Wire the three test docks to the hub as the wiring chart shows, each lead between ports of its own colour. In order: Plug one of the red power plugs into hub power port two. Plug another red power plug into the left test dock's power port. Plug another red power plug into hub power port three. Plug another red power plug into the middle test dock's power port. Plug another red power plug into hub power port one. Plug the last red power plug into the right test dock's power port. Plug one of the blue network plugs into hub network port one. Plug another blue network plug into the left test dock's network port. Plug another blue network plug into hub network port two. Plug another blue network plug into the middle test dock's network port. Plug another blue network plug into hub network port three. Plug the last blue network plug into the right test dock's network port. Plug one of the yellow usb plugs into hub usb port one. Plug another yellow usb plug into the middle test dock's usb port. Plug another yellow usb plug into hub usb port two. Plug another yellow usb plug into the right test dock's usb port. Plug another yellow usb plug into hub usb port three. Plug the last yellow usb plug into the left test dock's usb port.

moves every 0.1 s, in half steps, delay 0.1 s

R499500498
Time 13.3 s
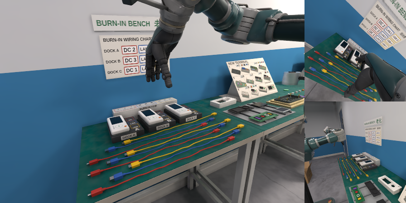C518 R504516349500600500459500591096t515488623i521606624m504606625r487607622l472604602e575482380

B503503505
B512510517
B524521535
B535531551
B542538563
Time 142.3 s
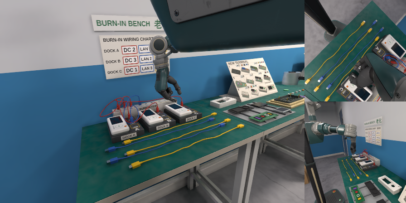C518 R526543400563573527444567451012t515527624i515566625m506544574r490541566l479539560e586474407

R566512488468452489500
R564514488465450488500
R560516490463450486500
R558520490464452484500
R554528490465454481500e494506502
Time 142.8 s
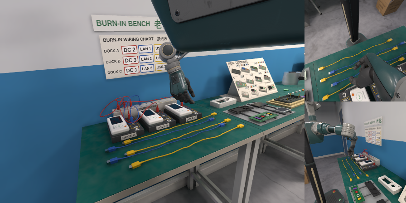C518 R542547397557576531480550415012t515527624i515566625m506544574r490541566l479539560e593474404

R551536489464454479500
R550542490465454477500
R550548491469456475500
R554556494475458473500
R558562499479462474500
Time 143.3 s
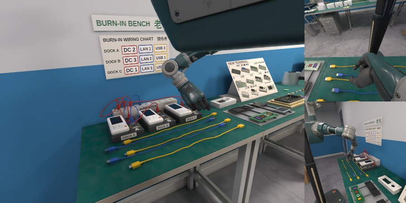C518 R556556395559575531524521405012t515527624i515566625m506544574r490541566l479539560e589479405

R552564506482474481500
R543560511485488489500
R530548512
R521536509
R510520505
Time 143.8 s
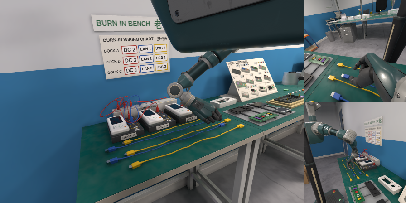C518 R568571397563571532543502410012t515527624i515566625m506544574r490541566l479539560e584487404

hold
hold
R499498498500500500500
hold
hold
R513510506500502500500
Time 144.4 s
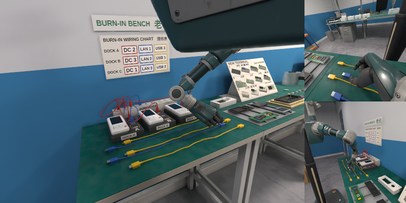C518 R570574398563571532543502410012t515527624i515566625m506544574r490541566l479539560e584487404

R523520515499504498500
R530526516
R526526512
R519524505
R511522500t500503500i500498500
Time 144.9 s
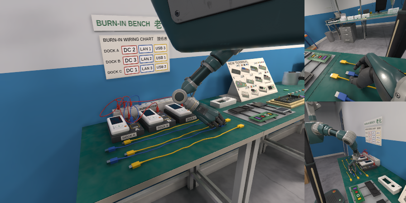C518 R575579402565570530542501409012t515527624i515566625m506544574r490541566l479539560e585489403

R504516499
R501510497t501508498i501494498m500500499r500500498l500500498
Rt499505500i500496500m500500501r500499500l501500500
R505504496498500501500t498500500m500500501
Rr500500501l500500501
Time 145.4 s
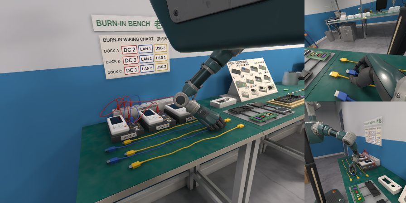C518 R575582402564570531542501409007t518530624i516562624m506544573r490540565l479539559e584490403

Ri500496501
Rt497500500
Ri500495500
Ri501493500
Ri501493499
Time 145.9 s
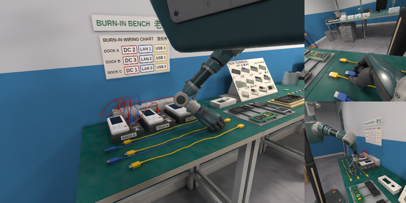C518 R576582402564571530542501409007t517528625i516558626m506544575r490540566l478539560e584490403

Rt498502499
Rt498508498i501492497m500500499r500500499l501500499
Rt498513497i502488496m500500497r500500497l501500497
Rt499517496i503485494
Rt499516496m500500497r500500497l501500497
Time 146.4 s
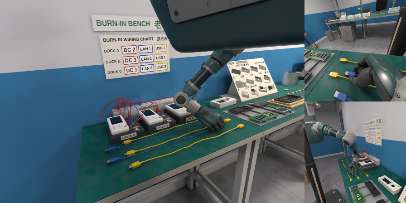C518 R576582402564571530542501409005t517528624i516554626m506544573r490540565l479539559e584490403

Rm500500497r500500497l501500497
Rm500500497
R506500498t499517495i502484493m500500497r500500497l500500498
R500482496t499518495i502483493m500500497r500501497l500500498
R496460495500502500500m500500497l500500498
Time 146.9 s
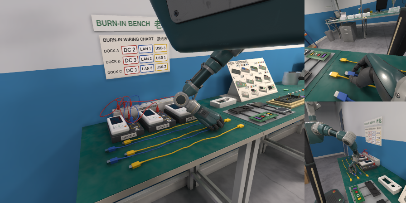C518 R576582402564571531542501409005t518529625i518554626m506544569r490540561l479539555e584490403

R485426493502508506500t500516496i500485494m500500497r500501498l500501498e527454504
R474402495505514513500t501510497i498490496m500500497r500501498
R462390506508528527500t501509498m500501498
R453390518510540537500t502511497i501489496m500501498r500501499l500501499
R449404528512548543500t501514496i502487495r499501499
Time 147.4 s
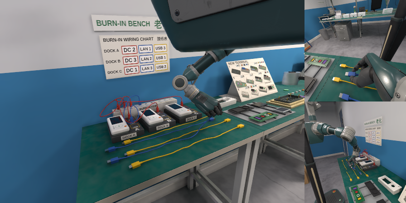C518 R571564402559576526532507406005t515529625i517554626m506544564r490541557l479540552e594479402

R446422533516550543500t501515496i502485495l500501499
R439440536520552542500t501517495i502484493r500501499
R431454539522552541500t501518495i503482493
R422468543523550538500
R417476547522548536500
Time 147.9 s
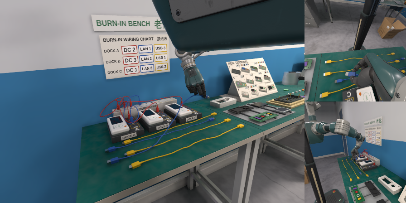C518 R555546410537591518484525405005t514530624i516554626m506545563r490543556l478542551e606468397

R413484546522546534500
R411490547522544534500
R409496548520540535500
R408498550521536537500
R406500551519532538500
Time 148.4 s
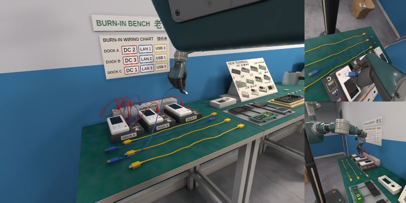C518 R532542423517595524440530426004t513530624i516555626m506545563r490543556l478542551e606467397

R403502550519530540500e481508512
R407506548520526542500e481506512
R410508545523522543500
R414512544527518543500
R414516544529516542500
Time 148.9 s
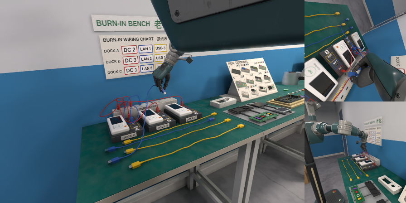C518 R508542437493592539416515448004t513530624i516555626m506545563r490543556l478542551e600470400

R416524543532512539500
R419532540533510535500
R438544528528506528500
R461552515521500520500
R482550505512498510500e472522506
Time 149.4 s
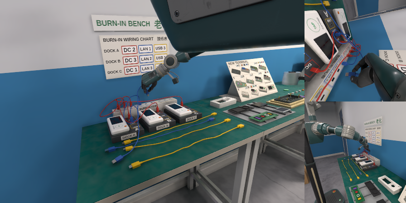C518 R487548450471574561409499459004t513530624i516554626m506545563r490543556l478542551e591478404

R493538498t503515496i503484494
R498520494t503511497i502488496
R499510492t503509498i501490497
Rm500500501r499500501l500500501
hold
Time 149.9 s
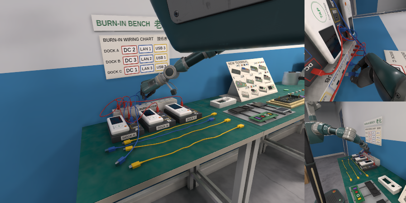C518 R485557452468569565409497458005t513530624i517555626m506545563r490543556l478542551e587481404

Rt502510498r500500501
hold
hold
hold
R498498490495504504500e506514493
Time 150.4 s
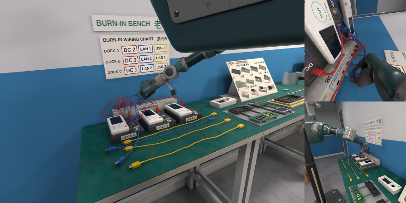C518 R485557452468569565409497458005t514530625i516555627m506545564r490543557l478542552e587481405

R498498490488506509500e512528487
R500498489483508513500
R499494492484508515500
R499496492487506511500
R500500494492504507500
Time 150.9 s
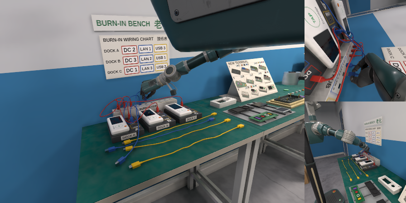C518 R485557451465573559408486464005t514530625i516555627m506545564r490543557l478542552e590488401

hold
R499502496
R497498497498500501500
hold
hold
